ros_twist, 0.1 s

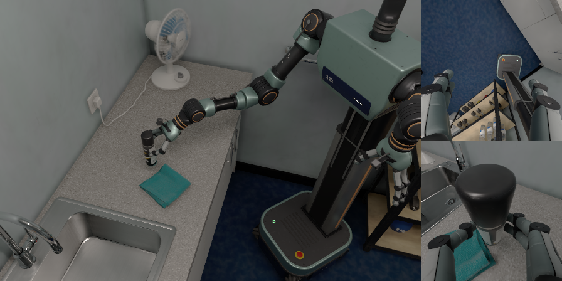R 756 -313 146, 81 -9 -58, -11 -99 0, 40, tips 0 -31 145, 12 25 147, -12 27 147. L 315 327 420, 0 0 -100, 0 -100 0, 126, tips 0 75 145, 12 -74 147, -12 -74 147. Camera 1008 593 1211, -34 -58 -74, -87 49 1

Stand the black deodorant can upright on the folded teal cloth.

right_twist: {linear: {x: -0.030, y: 0.214, z: 0.006}, angular: {x: -0.02, y: 0.03, z: 0.31}}
right_gripper: {position: 0.025}
right_thumb: {thumb_x: 0.000, thumb_y: 0.000, thumb_z: 0.000}
right_index: {index_x: 0.000, index_y: 0.000, index_z: 0.000}
right_middle: {middle_x: 0.000, middle_y: 0.000, middle_z: 0.000}
left_twist: {linear: {x: 0.000, y: 0.000, z: 0.000}, angular: {x: 0.00, y: 0.00, z: 0.00}}
left_gripper: {position: 0.126}
left_thumb: {thumb_x: 0.000, thumb_y: 0.000, thumb_z: 0.000}
left_index: {index_x: 0.000, index_y: 0.000, index_z: 0.000}
left_middle: {middle_x: 0.000, middle_y: 0.000, middle_z: 0.000}
